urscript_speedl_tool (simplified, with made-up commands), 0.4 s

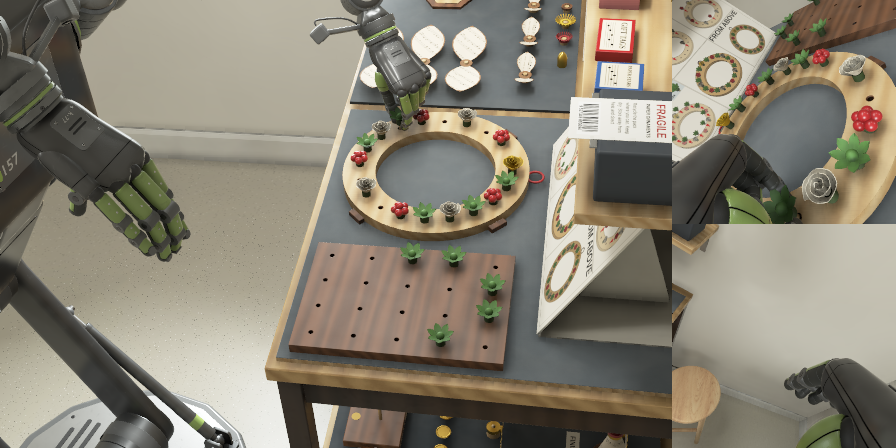R -273 718 803, 0 100 0, 90 0 -43, 96, tips 15 -12 123, 21 106 124, 4 106 125, -13 107 122, -28 104 102. L 0 1172 1514, 2 100 -5, -55 5 83, 3, tips 15 -34 123, 16 -59 124, 7 -44 63, -10 -43 56, -22 -42 51. Base. Camera 1217, -6 68 73, 100 9 0

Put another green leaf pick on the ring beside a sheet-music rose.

right: speedl(in_tool([0.000, 0.000, 0.000, 0.00, 0.00, 0.00]), a=5)
right: rq_move(0)
right: set_thumb([0.000, 0.000, 0.000])
right: set_index([0.000, 0.000, 0.000])
right: set_middle([0.000, 0.000, 0.000])
right: set_ring([0.000, 0.000, 0.000])
right: set_little([0.000, 0.000, 0.000])
left: speedl(in_tool([0.000, 0.000, 0.000, 0.00, 0.00, 0.00]), a=5)
left: rq_move(248)
left: set_thumb([-0.001, 0.020, 0.004])
left: set_index([-0.002, -0.017, 0.003])
left: set_middle([0.000, 0.000, 0.000])
left: set_ring([0.000, 0.000, 0.000])
left: set_little([0.000, 0.000, 0.000])
set_base([0.000, 0.000, 0.000])
